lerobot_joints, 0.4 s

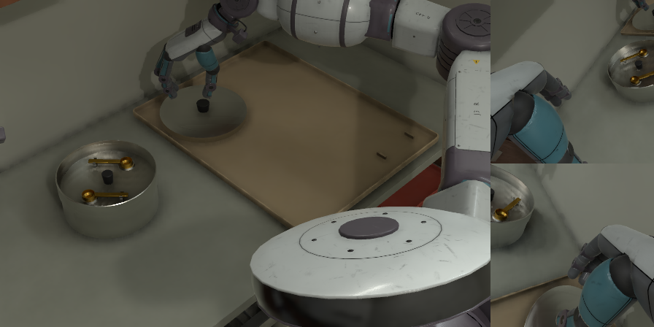R joints -13 108 49 86 114 -54 -21, 780 -544 124, 0 0 -100, 90 45 0, 52, tips 21 22 153, 29 94 154, 6 95 154. L joints 117 24 -46 92 71 -94 12, 806 6 264, 0 0 -100, -71 70 0, 119, tips 21 14 152, 30 -130 154, 6 -130 154. Torso joints 284. Base. Camera 23 497 1047, 38 -64 -66, -86 -51 0
{"right_j1.pos": -13.3, "right_j2.pos": 108.1, "right_j3.pos": 48.8, "right_j4.pos": 86.4, "right_j5.pos": 114.2, "right_j6.pos": -53.8, "right_j7.pos": -20.5, "right_grip.pos": 44, "right_thumb_x.pos": 21.1, "right_thumb_y.pos": 22.2, "right_thumb_z.pos": 153.2, "right_index_x.pos": 29.4, "right_index_y.pos": 94.3, "right_index_z.pos": 154.5, "right_middle_x.pos": 6.0, "right_middle_y.pos": 94.5, "right_middle_z.pos": 154.3, "left_j1.pos": 117.0, "left_j2.pos": 24.2, "left_j3.pos": -46.1, "left_j4.pos": 92.0, "left_j5.pos": 71.0, "left_j6.pos": -94.4, "left_j7.pos": 12.5, "left_grip.pos": 100, "left_thumb_x.pos": 21.4, "left_thumb_y.pos": 13.5, "left_thumb_z.pos": 151.9, "left_index_x.pos": 29.9, "left_index_y.pos": -129.6, "left_index_z.pos": 153.6, "left_middle_x.pos": 5.8, "left_middle_y.pos": -130.1, "left_middle_z.pos": 154.5, "t1.pos": 284.4, "forward.pos": 0.0, "left.pos": 0.0, "turn_left.pos": 0.0}

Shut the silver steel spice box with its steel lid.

{"right_j1.pos": -11.8, "right_j2.pos": 107.0, "right_j3.pos": 46.0, "right_j4.pos": 85.2, "right_j5.pos": 105.6, "right_j6.pos": -50.8, "right_j7.pos": -6.7, "right_grip.pos": 44, "right_thumb_x.pos": 21.2, "right_thumb_y.pos": 22.0, "right_thumb_z.pos": 153.2, "right_index_x.pos": 29.4, "right_index_y.pos": 94.4, "right_index_z.pos": 154.5, "right_middle_x.pos": 6.1, "right_middle_y.pos": 94.6, "right_middle_z.pos": 154.2, "left_j1.pos": 117.3, "left_j2.pos": 24.1, "left_j3.pos": -46.0, "left_j4.pos": 91.9, "left_j5.pos": 71.1, "left_j6.pos": -94.6, "left_j7.pos": 12.5, "left_grip.pos": 100, "left_thumb_x.pos": 21.4, "left_thumb_y.pos": 13.5, "left_thumb_z.pos": 151.9, "left_index_x.pos": 29.9, "left_index_y.pos": -129.6, "left_index_z.pos": 153.6, "left_middle_x.pos": 5.8, "left_middle_y.pos": -130.1, "left_middle_z.pos": 154.5, "t1.pos": 281.9, "forward.pos": 0.0, "left.pos": -0.1, "turn_left.pos": 0.0}
